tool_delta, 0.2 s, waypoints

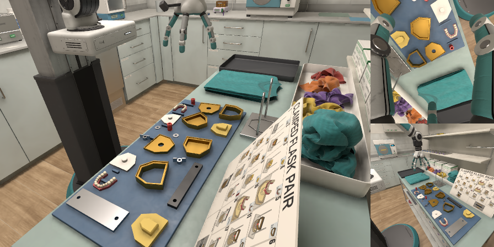R 15 180 796, 0 100 0, 35 0 94, 158, tips 0 -90 147, 85 -28 147, 53 73 147, -53 73 147, -85 -28 147. Base. Camera 496, -2 54 84, 100 4 0

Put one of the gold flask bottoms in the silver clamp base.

R499499500 B531495500
